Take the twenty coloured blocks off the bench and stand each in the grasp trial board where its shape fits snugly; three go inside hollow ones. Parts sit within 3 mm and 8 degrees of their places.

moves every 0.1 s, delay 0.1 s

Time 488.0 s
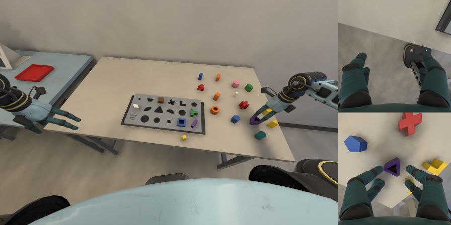C557 R620623326501600500585499553046t518469631i519531631m481531631r481470631e625547252 L390598298501600499599500513112t519566631i519434631m481434631r481566631e371549224

hold
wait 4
R499499499
R498499499
hold
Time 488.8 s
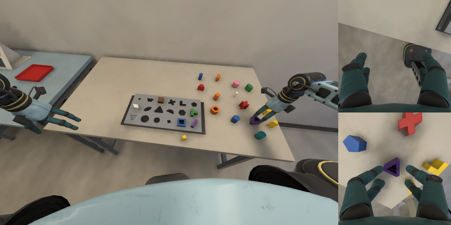C557 R620624326501600500585499553046t518469631i519531631m481531631r481470631e625548253 L390598298501600499599500513112t519566631i519434631m481434631r481566631e371549224

hold
hold
R500503499
R500507500500501500500
R500515500
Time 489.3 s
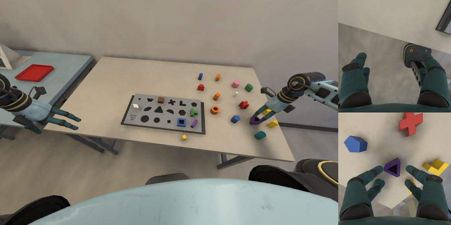C557 R620624326501600500585499553046t518469631i519531631m481531631r481470631e625548253 L390598298501600499599500513112t519566631i519434631m481434631r481566631e371549224

R500521500
R501522500
R501518499
R500511499
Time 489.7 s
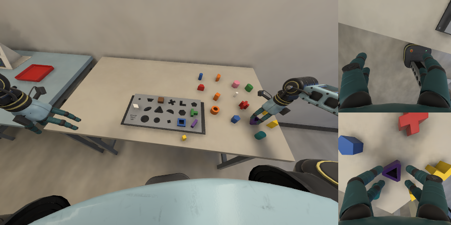C557 R620630327501600500585500552046t518469631i519531631m481531631r481470631e625549254 L390598298501600499599500513112t519566631i519434631m481434631r481566631e371549224

R500505499
hold
hold
hold
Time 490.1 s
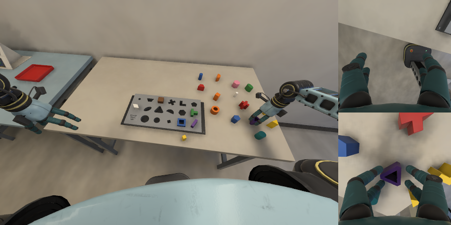C557 R620633327501600500585499552046t518469631i519531631m481531631r481470631e625550255 L390598298501600499599500513112t519566631i519434631m481434631r481566631e371549224

Rt500511500i500488500m500489500r500512500
hold
Rt500511500i500488500m500488500r500512500
Rt500501500i500497499m500497500r500503499
Rt500504499i500492498m500493498r500507498
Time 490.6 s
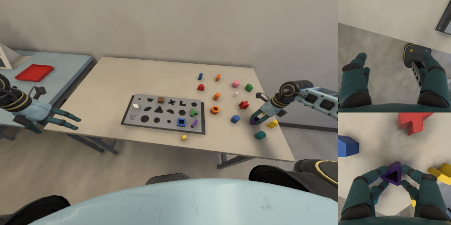C557 R620633327501600500585499552026t518479631i519521631m481522631r481479631e625550255 L390598298501600499599500513112t519566631i519434631m481434631r481566631e371549224

Rt500508497i500486495m500487495r500513495
Rt500510497i500485495m500485495r500516495
Rt500510497i500484494m500485495r500517494
R499493499i500485495
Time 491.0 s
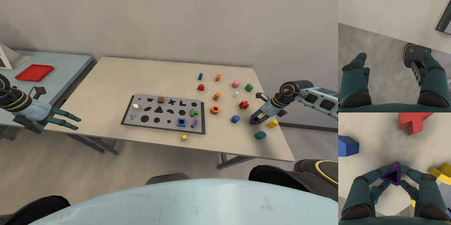C557 R620633327501600500585499552021t519481630i519518630m481519630r481482630e625550255 L390598298501600499599500513112t519566631i519434631m481434631r481566631e371549224

R499482499r500514495
R489471500
R473462503
R452464506500501500500
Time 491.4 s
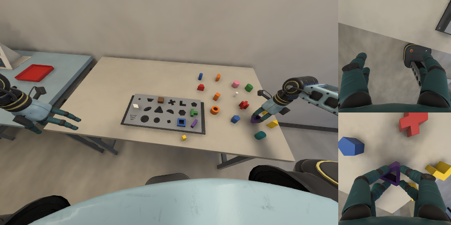C557 R618627327501600500585499552019t519482630i519517630m481517630r481483630e625549254 L390598298500600499599500513112t519566631i519434631m481434631r481566631e371549224

R433474508
R420487508500502500500
R413496508500502500500
R412499507500503500500e486522542
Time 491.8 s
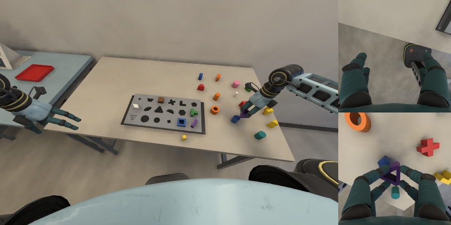C557 R597619330501600500586499551020t520482630i519518631m481518630r481483630e624551258 L390598299501600499599500513112t519566631i519434631m481434631r481566631e371549224

R413499507500503501500
R415498507500503501500
R417498508500503501500
R418499509500503500500
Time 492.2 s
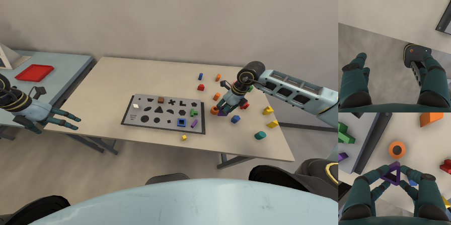C557 R564619333501600500588499547020t520482630i519518631m481518630r481483630e616560276 L390598298500600499599500513112t519566631i519434631m481434631r481566631e372549224

R416500510500503500500
R414501509500503501500
R413501509501503501500e442514548
R414500508501503501500
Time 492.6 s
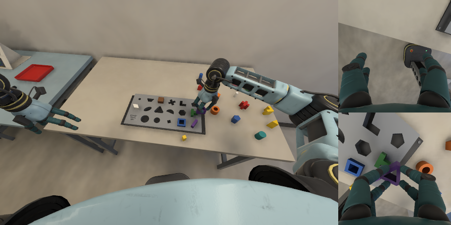C557 R540619336501600499589499545020t520482630i519518631m481518630r481483630e604566289 L390599298500600499599500513112t519566631i519434631m481434631r481566631e372549223

R415499508501503501500
R416500507501503501500
R416501508
R421504508501502501500
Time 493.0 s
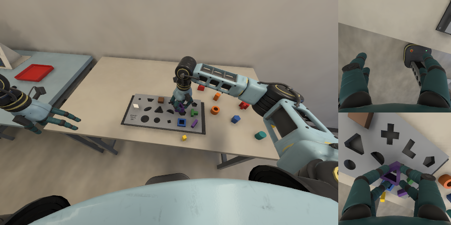C557 R511619339502600499591499541020t520482630i519518631m481518630r481483630e582569303 L390598298500600499599500513112t519566631i519434631m481434631r481566631e372549223

R430507508501502501500
R446511506
R465513505
R481513503
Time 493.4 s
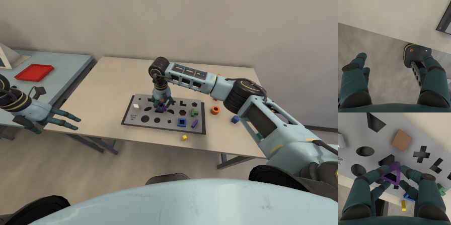C557 R489622341502600499592499539020t520482630i519518631m481518630r481483630e559569308 L390599298501600499599499513112t519566631i519434631m481434631r481566631e372549223

R493511502
R499508501
R501504500
hold
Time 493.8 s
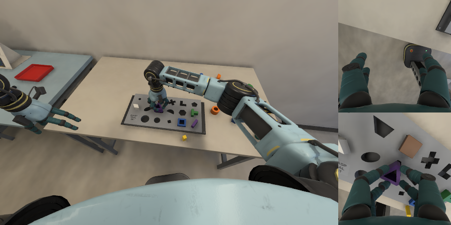C557 R485625342501600499592499539020t520482630i519518631m481518630r481483630e554570307 L390598298501600499599499513112t519566631i519434631m481434631r481566631e372549223

hold
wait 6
R502499499
R503499499
hold
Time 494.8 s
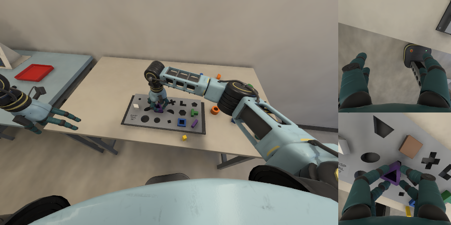C557 R485626342501600500592499539020t520482630i519518631m481518630r481483630e554570307 L390599298501600499599499513112t519566631i519434631m481434631r481566631e372549223

hold
hold
hold
R502499500496500503500
R503499501493500506500
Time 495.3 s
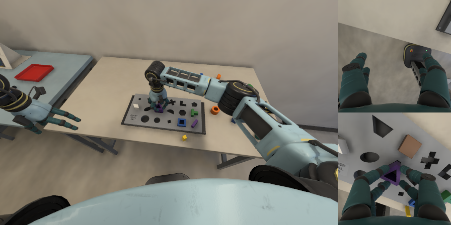C557 R486626342501600500592499539020t520482630i519518631m481518630r481483630e554570307 L390599298501600499599499513112t519566631i519434631m481434631r481566631e372549223

R504501501492500506500
R503502501493500504500
R502503502
R501502502500500501500
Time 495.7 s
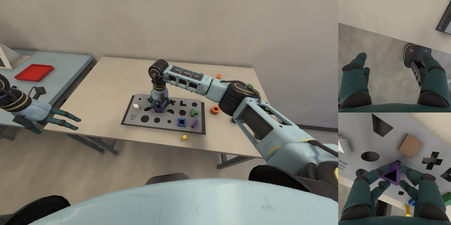C557 R486626342495600492592507539020t520482630i519518631m481518630r481483630e555571307 L390598298501600499599499513112t519566631i519434631m481434631r481566631e372549223

R501503500506500500500
R501504497510500499500
R501503496509500499500
hold
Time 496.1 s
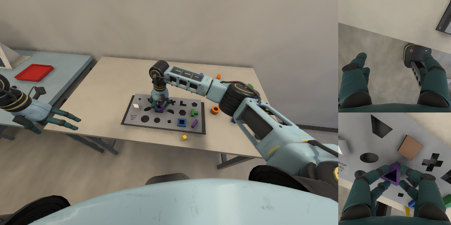C557 R486627343495600495592506540020t520482630i519518631m481518630r481483630e556572307 L390598298501600499599499513112t519566631i519434631m481434631r481566631e372549223

hold
hold
hold
R501503499
R501507499
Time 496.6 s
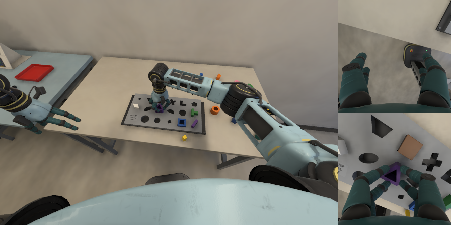C557 R486628342496600500592504540020t520482630i519518631m481518630r481483630e557572307 L390599298501600499599499513112t519566631i519434631m481434631r481566631e372549224

R501510499
R500510499
hold
hold
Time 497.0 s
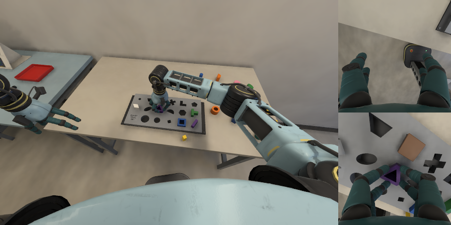C557 R486631342496600500592504540020t520482630i519518631m481518630r481483630e557573307 L390598298501600499599499513112t519566631i519434631m481434631r481566631e372549223

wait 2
R501500499t499503499i500492497m500493498r500508497
R501499499t499495500i500502499m500503500r500497500
Rt499490501i500510500m500510501r500489501
R501498499t499489501i500511501m500512501r500488501
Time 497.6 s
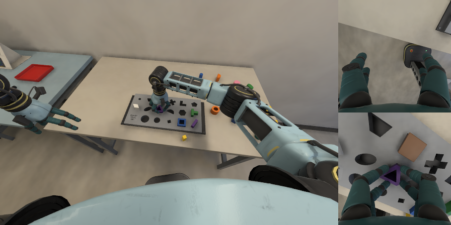C557 R486631342496600500592504540023t520480630i519519630m481519630r481482630e557573307 L390599298501600499599499513112t519566631i519434631m481434631r481566631e372549223

R502496499t499490501i500510501r500488501
R505488499t499496500i500505500m500505500r500494500
R510479498t499499500r500498500
R527472498500500499500
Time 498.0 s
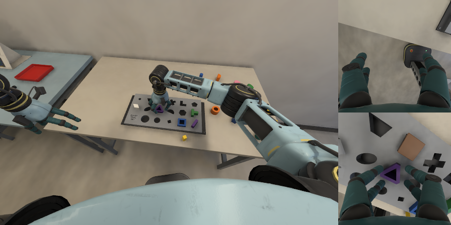C557 R487629342496600500592504540044t519470631i519529631m481529631r481470631e558573307 L390599298501600499599499513112t519566631i519434631m481434631r481566631e372549223

R545471498500500497500t500501500r500501500
R564478500500500496500
R576487502499499495500
R583493502e560497483
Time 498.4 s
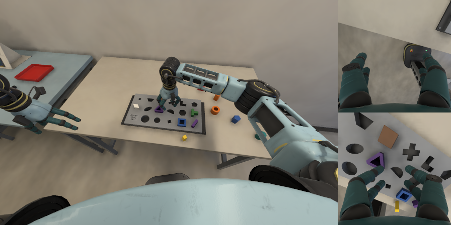C557 R502621342498600501592501540043t519470631i519530631m481529631r481470631e569570307 L390599298501600499599499513112t519566631i519434631m481434631r481566631e372549223

R585495502
R587497501
R588498501
R588500500499499499500
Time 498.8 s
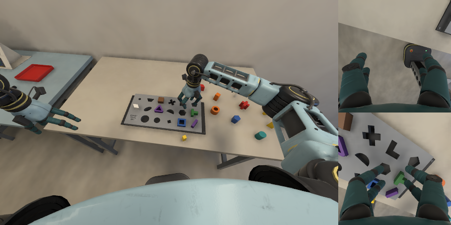C557 R529619343500600500591499541043t519471631i519530631m481529631r481471631e589568300 L390599298501600499599499513112t519566631i519434631m481434631r481566631e372549223

R586502501
R577505502
R566508503
R549512501
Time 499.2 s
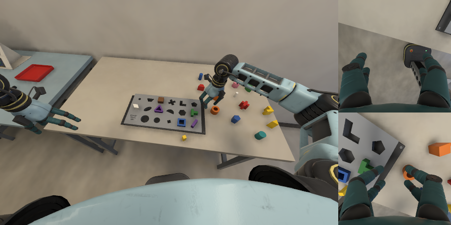C557 R556620344501600500591500541043t519471631i519530631m481530631r481471631e606565288 L390598298501600499599499513112t519566631i519434631m481434631r481566631e372549223

R534514499
R519513498
R510510497
hold
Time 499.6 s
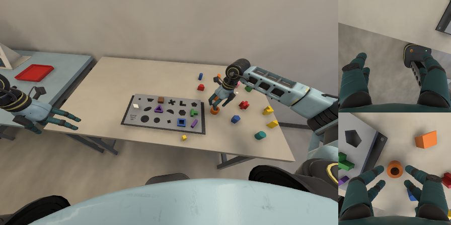C557 R567625345501600499591499541043t519471631i519530631m481530631r481471631e611564283 L390598298501600499599499513112t519566631i519434631m481434631r481566631e372549224

hold
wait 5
R499499499
hold
hold
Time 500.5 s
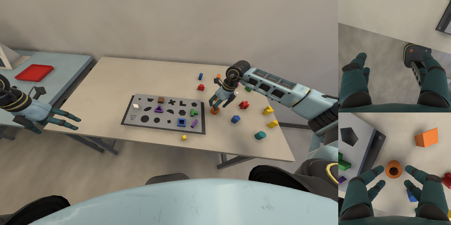C557 R567626344501600499591499541043t519471631i519530631m481530631r481471631e611564282 L390598298501600499599499513112t519566631i519434631m481434631r481566631e372549223

R500500500
hold
hold
hold
